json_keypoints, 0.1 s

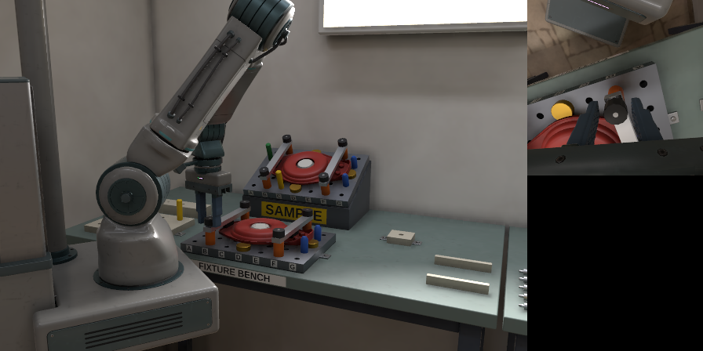R 276 203 84, 0 -1 -100, -41 91 -1, 38. Base. Camera -140 -925 455, 44 87 -22, 90 -45 0
{"arm": {"points": [275.7, 203.7, 203.5, 288.3, 176.5, 83.7, 264.3, 229.7, 83.4]}, "base": [0.0, 0.0, 0.000]}

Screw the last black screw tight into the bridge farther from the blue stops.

{"arm": {"points": [276.4, 203.9, 203.4, 300.8, 186.4, 83.6, 253.6, 220.9, 83.3]}, "base": [-0.2, 0.1, 0.000]}
